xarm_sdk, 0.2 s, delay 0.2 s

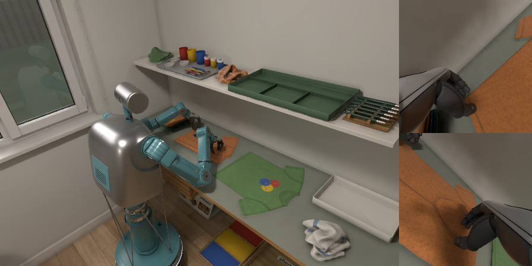R 557 -176 835, 0 0 -100, 100 -4 0, 32, tips 15 23 125, 21 70 125, 4 71 125. L 686 147 838, 0 0 -100, -100 3 0, 32, tips 15 -24 124, 21 -70 125, 4 -70 125. Base. Camera -482 -1197 1875, 57 64 -52, 71 -70 -9
right.set_servo_cartesian([557.4, -176.5, 834.9, 179.8, -0.1, 87.9])
right.set_gripper_position(285)
right.move_thumb(14.8, 23.2, 124.6)
right.move_index(21.1, 70.2, 125.4)
right.move_middle(4.0, 70.5, 125.3)
left.set_servo_cartesian([686.3, 147.2, 837.7, -179.9, -0.1, -91.8])
left.set_gripper_position(279)
left.move_thumb(14.7, -23.7, 124.4)
left.move_index(21.1, -70.0, 125.4)
left.move_middle(4.1, -70.5, 125.4)
base.move(0.0, 0.0, 0.0)

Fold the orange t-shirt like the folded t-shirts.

right.set_servo_cartesian([557.4, -175.4, 823.4, 180.0, -0.1, 87.9])
right.set_gripper_position(284)
right.move_thumb(15.0, 23.1, 124.6)
right.move_index(21.0, 70.5, 125.4)
right.move_middle(4.0, 70.6, 125.3)
left.set_servo_cartesian([686.2, 147.2, 837.8, -179.9, -0.1, -91.8])
left.move_thumb(14.8, -23.8, 124.4)
left.move_index(21.0, -69.7, 125.3)
base.move(-0.2, 0.0, 0.0)
